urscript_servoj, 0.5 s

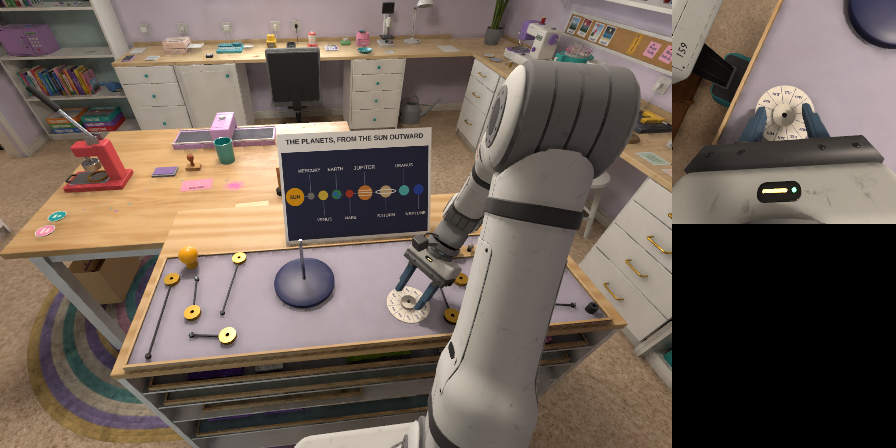R joints 23 27 121 21 59 23, 414 -77 44, -24 44 -86, 88 47 0, 51. Torso joints 520. Base. Camera 7 140 658, 73 -8 -67, -11 -99 0
servoj([0.4073, 0.4694, 2.1104, 0.3731, 1.0238, 0.3994])
rq_move(137)
set_torso([0.520])
set_base([0.000, 0.000, 0.0000])

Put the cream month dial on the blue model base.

servoj([0.4068, 0.5125, 2.1120, 0.3844, 0.9812, 0.3807])
set_base([0.000, 0.000, -0.0001])
